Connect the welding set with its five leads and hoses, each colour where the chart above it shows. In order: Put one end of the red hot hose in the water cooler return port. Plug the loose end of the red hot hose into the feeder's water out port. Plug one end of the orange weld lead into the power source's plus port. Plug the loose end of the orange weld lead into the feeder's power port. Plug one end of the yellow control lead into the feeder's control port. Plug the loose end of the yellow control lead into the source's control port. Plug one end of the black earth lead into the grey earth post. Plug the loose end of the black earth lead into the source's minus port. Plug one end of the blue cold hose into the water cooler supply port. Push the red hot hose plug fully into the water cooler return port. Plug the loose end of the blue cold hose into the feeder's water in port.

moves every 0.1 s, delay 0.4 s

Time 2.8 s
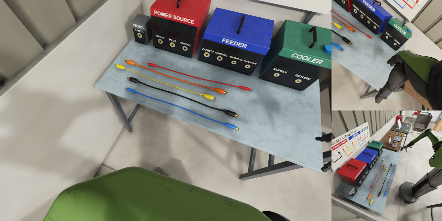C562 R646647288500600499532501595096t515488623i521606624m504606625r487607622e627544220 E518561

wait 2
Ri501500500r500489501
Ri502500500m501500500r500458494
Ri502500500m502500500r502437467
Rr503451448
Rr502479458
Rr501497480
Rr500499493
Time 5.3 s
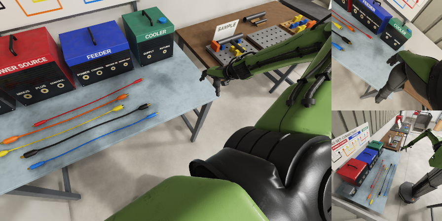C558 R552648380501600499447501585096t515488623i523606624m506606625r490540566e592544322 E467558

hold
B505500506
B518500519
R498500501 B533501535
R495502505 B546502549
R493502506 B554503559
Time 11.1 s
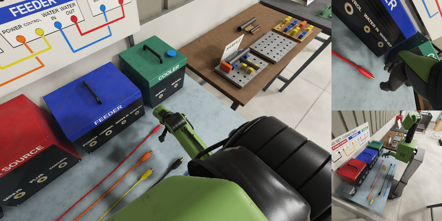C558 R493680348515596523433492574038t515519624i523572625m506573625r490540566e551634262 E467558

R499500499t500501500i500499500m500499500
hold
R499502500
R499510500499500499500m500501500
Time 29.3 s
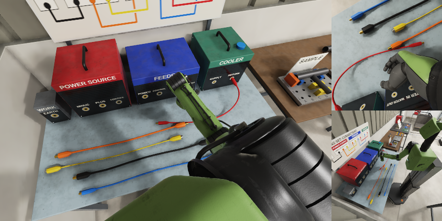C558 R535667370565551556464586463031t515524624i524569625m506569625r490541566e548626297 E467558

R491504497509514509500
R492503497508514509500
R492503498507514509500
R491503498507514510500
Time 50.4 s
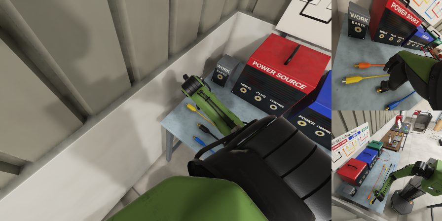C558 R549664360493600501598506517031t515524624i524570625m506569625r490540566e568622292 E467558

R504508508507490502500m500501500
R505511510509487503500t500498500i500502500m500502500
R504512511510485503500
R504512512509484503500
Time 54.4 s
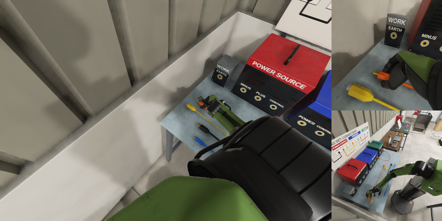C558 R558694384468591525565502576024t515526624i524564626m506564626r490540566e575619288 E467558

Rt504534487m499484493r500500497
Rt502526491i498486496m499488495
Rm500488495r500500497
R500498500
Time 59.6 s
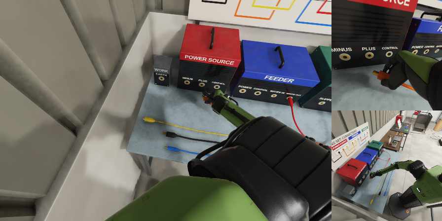C558 R561681383470590530570500571020t516528624i524563625m504562625r490543556e585613286 E467558

R495497501497518505500
R495497501498518504500
R495497501497518504500
R495497501497518504500
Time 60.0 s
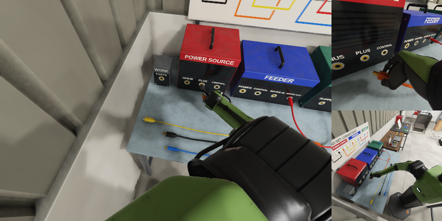C558 R560680383472590534586508550020t515528624i524563625m504563625r490543556e580616288 E467558

R495496501497518503500
R494496500497518503500
R494496501497518503500
R494497502497518503500
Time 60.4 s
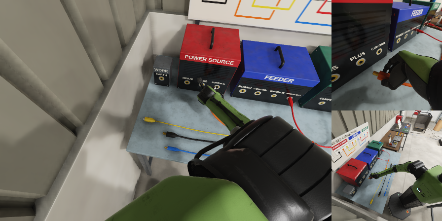C558 R558679383476589538596515525020t514528624i524563625m504563625r490543556e573619292 E467558

R493500506498518504500
R492502510498516504500
R492505513499510504500
R493507513501504503500
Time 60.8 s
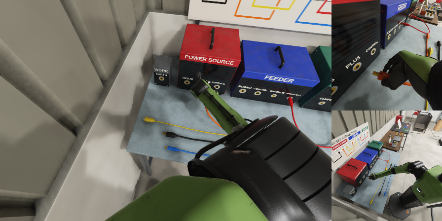C558 R556677384482590540598521498020t514528624i524563625m504563625r490543556e566620297 E467558

R496505508501500502500m501482491
hold
hold
R500500500500501500500
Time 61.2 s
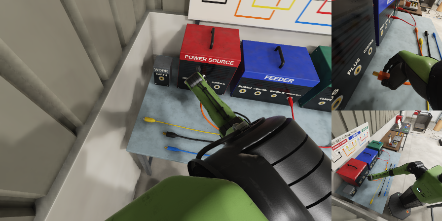C558 R553679387485590541594526477020t514528624i524563625m504563625r490543556e557620304 E467558

hold
R499500500
R499500500
R501500504
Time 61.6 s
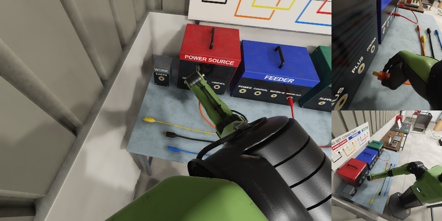C558 R552680390483589542593528477020t514528624i524563625m504563625r490543556e555619305 E467558

R502500510501501501500
R503500516
R504500519501501501500
R504500516501501501500
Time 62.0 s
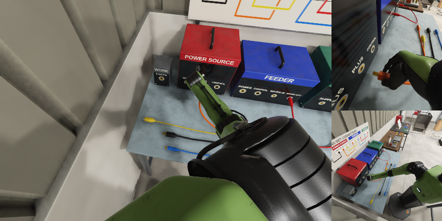C558 R552680390484589542593528477020t514528624i524563625m504563625r490543556e555619306 E467558

R503499512501501501500
R502499510
R502499510500500501500
R502500508
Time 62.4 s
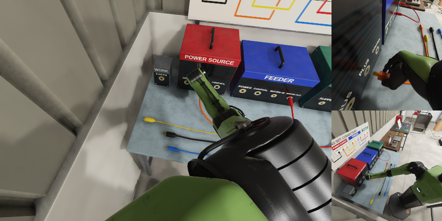C558 R554680396483588543592530476020t514528624i524563625m504563625r490543556e552617310 E467558

R501499506
R500499503501501501500t506536484i497481492m501481490
hold
hold
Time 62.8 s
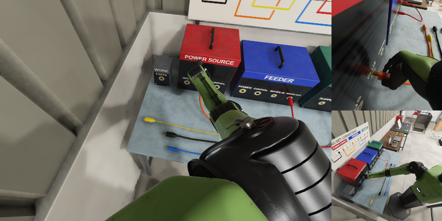C558 R555681401482588544592531476020t514528624i524563625m504563625r490543556e550614315 E467558

R499499503
hold
hold
R499497506t508536484
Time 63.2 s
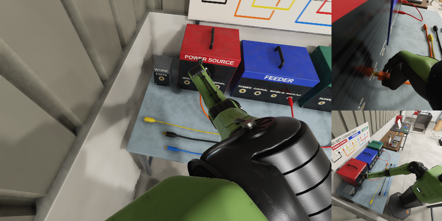C558 R555681402481588544591532475020t513528624i524562625m506564625r490543556e549613317 E467558

R499496510
R500497512501499501500
R499497512
R499496513501500502500
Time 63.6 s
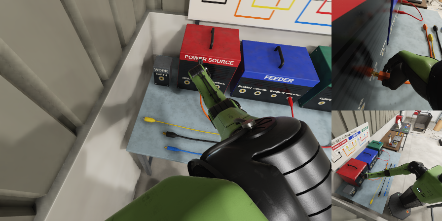C558 R555681402481588544591532475020t513528624i524562625m507564625r490543556e549613317 E467558

R500497515
R500497514t507536484m499481491
hold
R499497506
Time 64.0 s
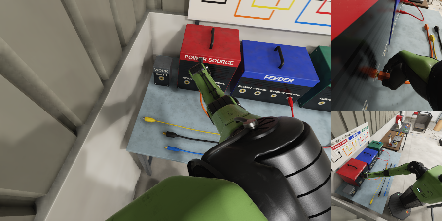C558 R556681405480588544591533475020t513528624i524562625m507564625r490543556e547611320 E467558

R498498503502499499500
R498498503
R498497503
hold
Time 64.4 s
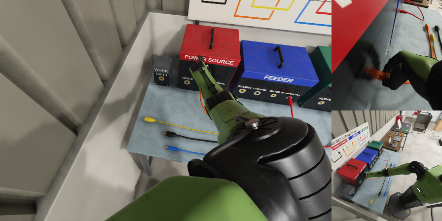C558 R556681407480588543591534474019t511529623i524562625m508564625r490543556e546609323 E467558

hold
R497498501
R497498498500500500500
R497498498499500500500
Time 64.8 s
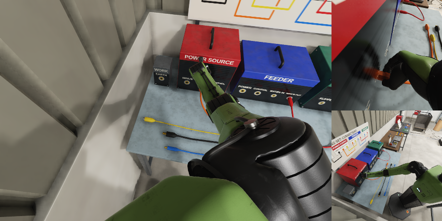C558 R556680405480588544591533475020t513529624i524562625m509564625r490543556e547610320 E467558

Rt503528490i497486495m497486494
R497498500501499500500t501510498i499495499m498495499
R498497500t500499500i500501500m500501500
R499493498499500499500t500498500i500502500m501502500
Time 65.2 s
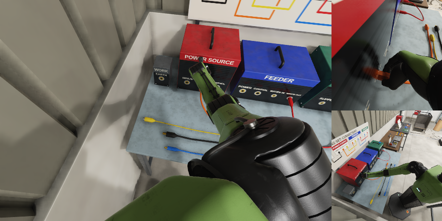C558 R556680404481588544591533474020t513528624i524562625m509564625r490543556e547611319 E467558

R500488495497501498500t500497499i500502499m501502499
R499480486495502496500t500496500i500503500m501503499
R497475475493503494500t501492500i500508500m499507499r500498504
R494476465492503494500t501494501m498507500r500497506
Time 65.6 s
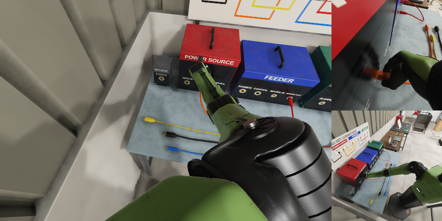C558 R556680404481588544591532475023t513527624i524565626m509566626r490543556e547611319 E467558

R491481458492502495500t501497501m497504500r500498507
R488486454492501495500r500499506
R486489453494501496500
R488493461496501498500t501500500r500500502
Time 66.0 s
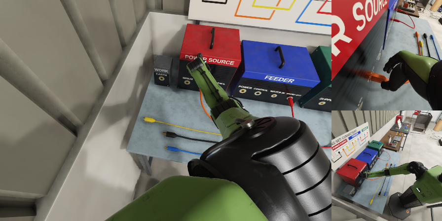C558 R555671397488592537592524470035t514521624i524571625m509572625r490542558e551613316 E467558

R491496472497500499500
R495498485
hold
hold
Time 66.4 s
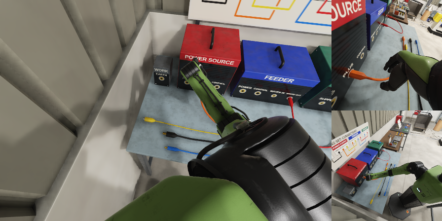C558 R550665378494596529593516466039t514520625i524573625m507574625r490540565e556619306 E467558

R499501500499500500500
B499500499
B492500490
B478500474
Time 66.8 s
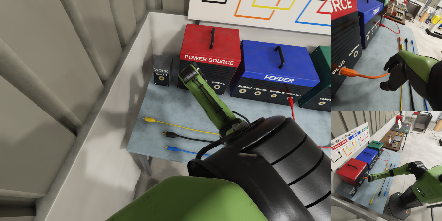C558 R549664372495596527593515466039t515520625i524573625m507574625r490540566e558621302 E467558

R503499498 B463501457
B451502444
B445503436
R501498497 B444503436
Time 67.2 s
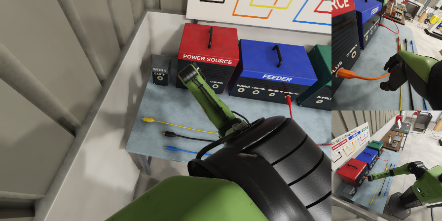C559 R549664372495596526593514466039t515519625i524573625m507574625r490540566e557621302 E467558

B449503442
B459502454
R497501502 B473501470
B489500487
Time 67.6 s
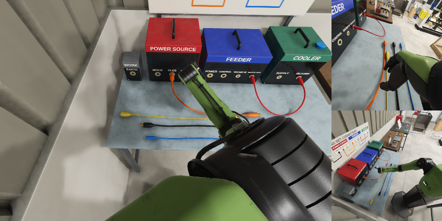C558 R548664373495596526593514466039t515519625i524573625m507574625r490540566e553621307 E467558

R497501503 B505500492
B520500484
B533499471
B545498459
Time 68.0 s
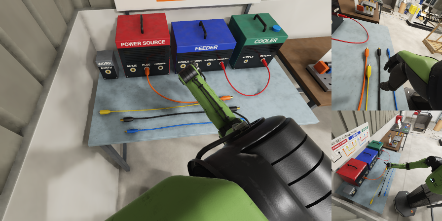C558 R548664373495596527593515466039t515519625i524573625m507574625r490540566e556621305 E467558

B554498452
B560497447
R500501502 B562497444
B563497445
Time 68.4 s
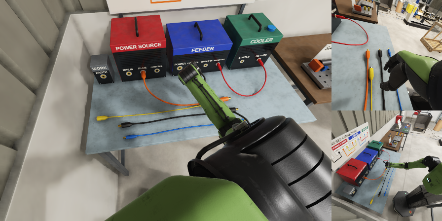C558 R549664373495596527593514466039t515519625i524573625m507574625r490540566e558621302 E467558

B560497449
B553498454
B543498463
B532499472
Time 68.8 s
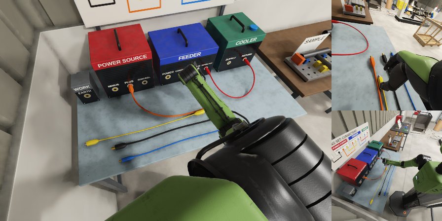C558 R549664372495596526593514466039t515519625i524573625m507574625r490540566e558621300 E467558

R501499497 B519499484
R500498497
hold
hold
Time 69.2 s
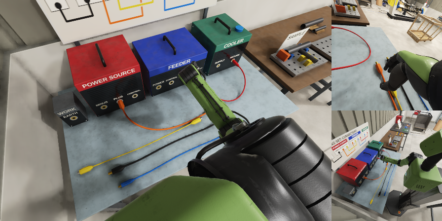C559 R549664372495596526593514466039t515519625i524573625m507574625r490540566e558620300 E467558

R500500500
hold
hold
hold
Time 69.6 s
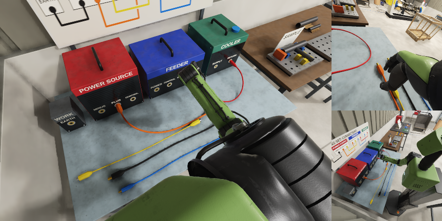C558 R549664372495596526593514466039t515519625i524573625m507574625r490540566e557621303 E467558

hold
hold
hold
R500501500499496500500
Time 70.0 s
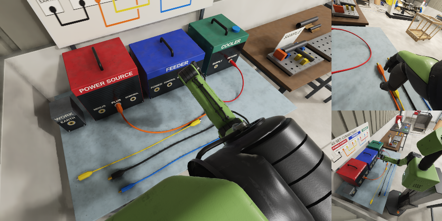C558 R549664372495596526593514466039t515519625i524573625m507574625r490540566e558621302 E467558

R502502500499492500500
R503502500498487499500
R504503500498483499500
R504503501498482499500
